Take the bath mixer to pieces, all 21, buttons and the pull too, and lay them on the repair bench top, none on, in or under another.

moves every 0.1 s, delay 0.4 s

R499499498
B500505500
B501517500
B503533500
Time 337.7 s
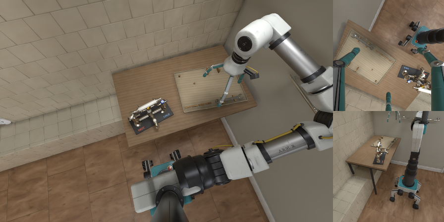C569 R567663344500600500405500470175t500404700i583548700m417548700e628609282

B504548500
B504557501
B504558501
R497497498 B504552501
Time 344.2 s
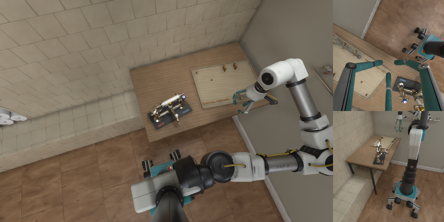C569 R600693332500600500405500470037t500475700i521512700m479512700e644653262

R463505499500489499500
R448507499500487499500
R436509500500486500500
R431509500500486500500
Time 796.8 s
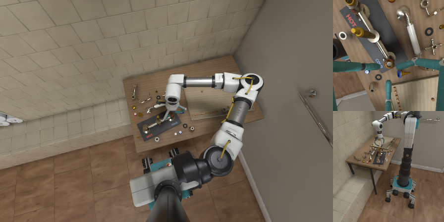C569 R511751342500600499555501584044t500472668i524514667m475514667e597659341

R500511498
hold
hold
R499500499
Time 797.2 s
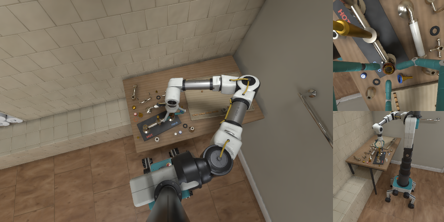C569 R511759342500600500554500584044t500472668i524514667m475514667e596663341

Rt500503500i498499500m502499500
Rt500508500i493496500m507496500
Rt500512500i490494500m510494500
Rt500511500i490495500m510494500
Rt500502499i498499499m502499499
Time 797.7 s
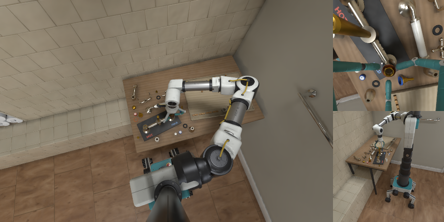C569 R511761342500600500554500584043t500472668i524514667m475514667e596664341

Rt500501497i495498496m504498496
hold
R499497498t500501499m504498498
R499495498i496498498
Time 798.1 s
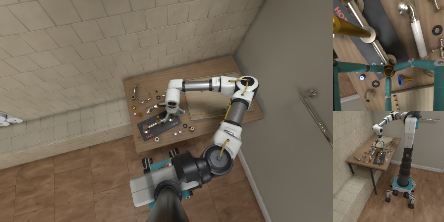C569 R511761342500600500554500584026t500483668i518510669m482510669e596664341

R499494498
R500494498
hold
Ri495498498
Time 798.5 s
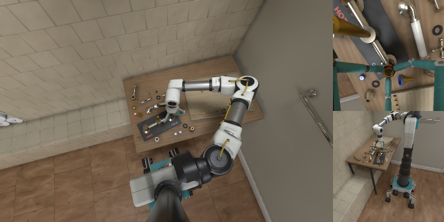C569 R511761342500600500554500584026t500482666i518510667m482510667e596663341

hold
hold
R499497499i495498497
R499496499
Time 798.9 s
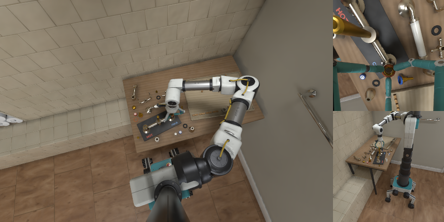C569 R511759342500600500554500584026t500482666i518510667m482510667e596663341

R499494499
R499493499
R499492499
R499491500
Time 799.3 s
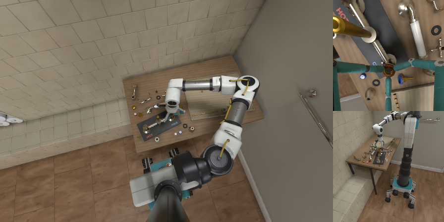C569 R511759342500600500554500584026t500482666i518510667m482510667e596663341

R498491506500501500500
R497493514
R496498526e496496502
R494503535
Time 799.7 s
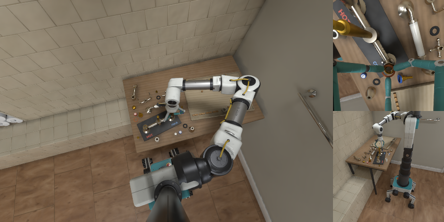C569 R511757342500600500554500584026t500482666i518510667m482510667e596662341

R493507540i496498498
R493509542
R493510542501501500500
R493510543
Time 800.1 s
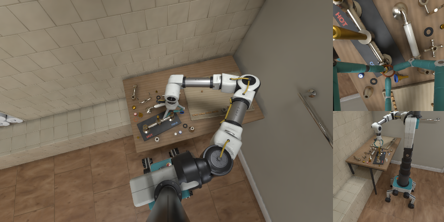C569 R509756349500600500555500584026t500482666i518510667m482510667e595661342

R493511542501501500500m504499498
R493511542
R493512541
R493512542
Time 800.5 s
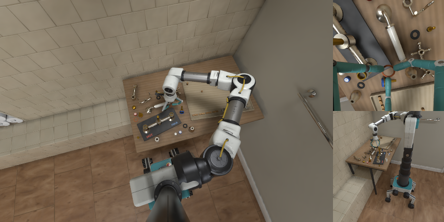C569 R507760364500600500555500583026t500482666i518509667m482510667e590663344

R493513542501501500500
R493513542
R493514541
R494514541
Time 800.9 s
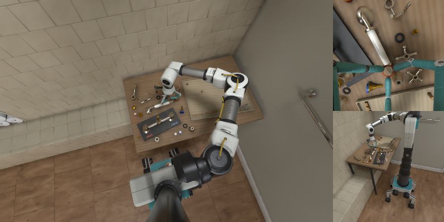C569 R505764378500600499556500583027t500482666i518509667m482510667e584666346

R493515540
R493516540
R493518538501501500500
R494519537
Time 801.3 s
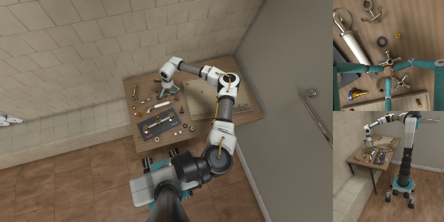C570 R503769392500600499556500583027t500482666i518509667m482510667e576669349

R495519529i496499499
R497519519
R498515509
R500512503
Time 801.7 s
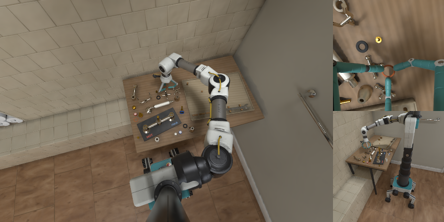C570 R501775405500600499557501582027t500482666i518509667m482510667e565674350

hold
hold
hold
hold
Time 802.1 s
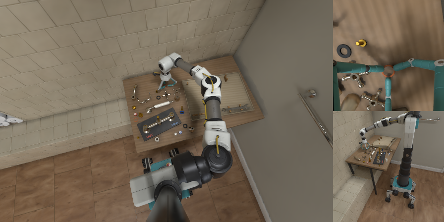C570 R500781410500600499557500582027t500482666i518509667m482510667e559677350

Ri498499499m502499499
Rt500501500i499500500m501500500
Rt500499500i501501500m499501500
Rt500498500i502501500m498501500
Rt500497500i503501500m497501500
Rt500492501i506504500m494504500
Rt500492501m495503500
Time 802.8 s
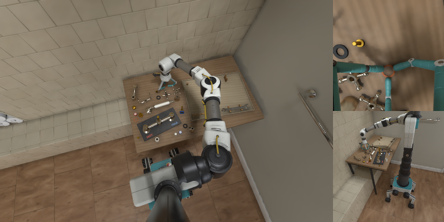C570 R500782411500600500557500582027t500482666i518510668m482510667e559678350

hold
hold
hold
hold
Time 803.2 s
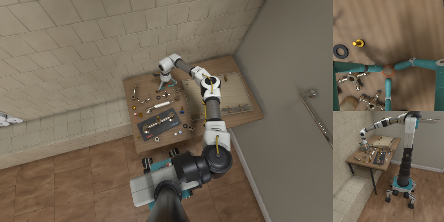C570 R500782411500600500557500582038t500476667i523513668m477513667e559678350

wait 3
R499495498
R499488498
R499474499
R500457499e509476504
R499443499
R500435499
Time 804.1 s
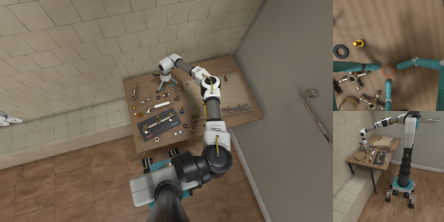C570 R500781410500600500557500582044t500472667i525514668m475514667e559678350

R499432498
R500431499
R500434498
R500440498
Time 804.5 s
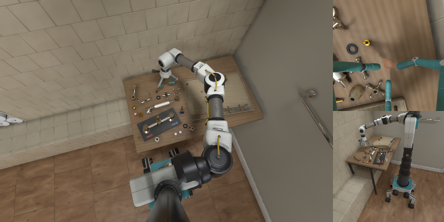C570 R500766411500600501557500582044t500472667i525514668m475514667e563669352

R499452498
R499466499
R499479499
R499489499
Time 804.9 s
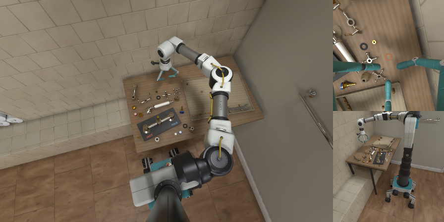C570 R500744411500600501557500582044t500472667i525514668m475514667e567658352

hold
hold
hold
hold
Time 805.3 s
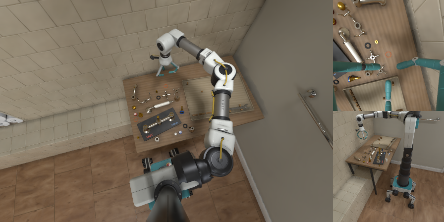C570 R500735411500600500557500582044t500472667i525514668m475514667e567654352

hold
hold
hold
hold
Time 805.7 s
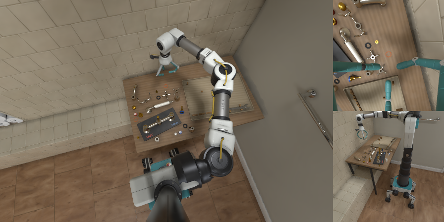C570 R500735411500600500557500582044t500472667i525514668m475514667e567654352

hold
hold
hold
hold
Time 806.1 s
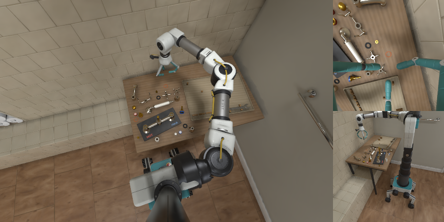C570 R500735411500600500557500582044t500472667i525514668m475514667e567654352

done
